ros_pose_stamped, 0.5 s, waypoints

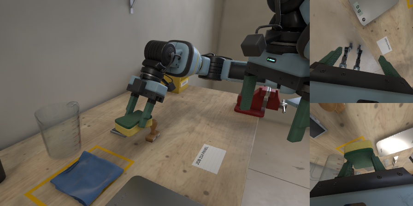R 637 -303 129, 42 28 -86, -54 84 1, 52. L 428 -60 238, 0 0 -100, 0 -100 0, 110. Camera 718 202 403, -24 -88 -40, -97 26 2
right_pose: {position: {x: 0.6369, y: -0.3035, z: 0.1287}, orientation: {x: -0.267, y: 0.928, z: 0.079, w: 0.248}}
right_gripper: {position: 0.0521}
left_pose: {position: {x: 0.4283, y: -0.0597, z: 0.2382}, orientation: {x: 1.000, y: 0.000, z: 0.001, w: 0.002}}
left_gripper: {position: 0.1100}

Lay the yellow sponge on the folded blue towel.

right_pose: {position: {x: 0.7349, y: -0.2583, z: 0.0944}, orientation: {x: -0.243, y: 0.934, z: 0.063, w: 0.255}}
right_gripper: {position: 0.0500}
left_pose: {position: {x: 0.4284, y: -0.0596, z: 0.2379}, orientation: {x: 1.000, y: 0.000, z: 0.001, w: 0.002}}
